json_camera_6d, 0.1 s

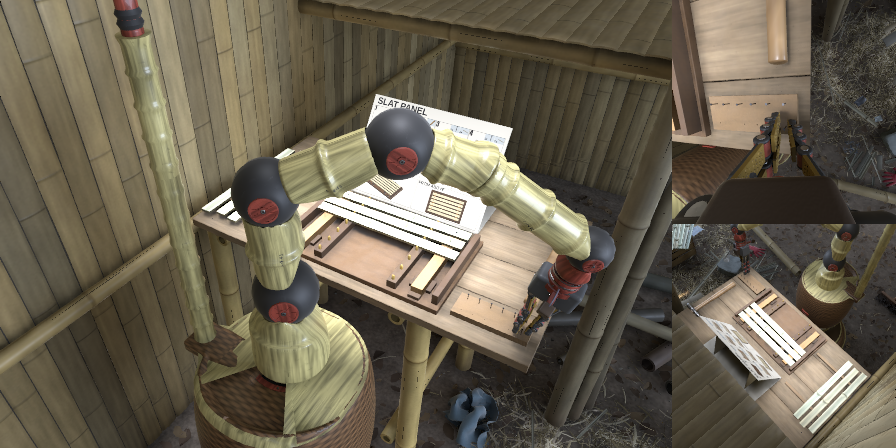R 414 220 1166, -14 63 76, 82 51 -27, 11. Base. Camera 1713, -2 -80 -61
{"arm": {"position": [0.414, 0.220, 1.166], "rotation": [0.556, -0.585, 0.590, 0.819, 0.506, -0.270], "gripper": 0.011}, "base": [0.000, 0.000, 0.000]}

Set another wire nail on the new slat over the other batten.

{"arm": {"position": [0.413, 0.220, 1.166], "rotation": [0.556, -0.586, 0.589, 0.819, 0.506, -0.270], "gripper": 0.000}, "base": [0.000, 0.000, 0.000]}
